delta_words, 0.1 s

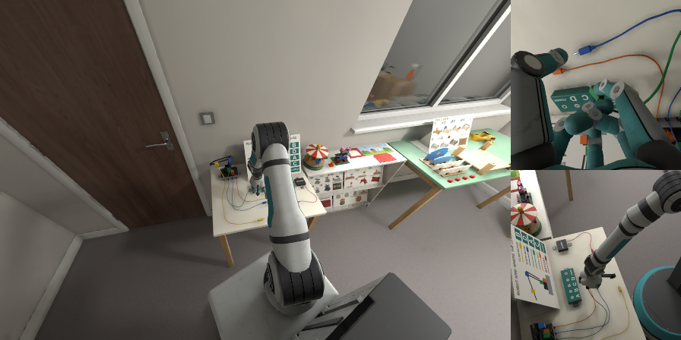R 31 864 683, 12 99 12, -56 -4 83, 52, tips 0 -70 146, 10 -6 147, -12 -18 92, -8 8 147, 14 5 119. Base. Camera 966, 0 71 71, 100 0 0

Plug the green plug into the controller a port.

R left 4 away 15 tipaway 1 cw 2 tipleft 6 close 15t500500500i488507492m500501502r511491492l502501497
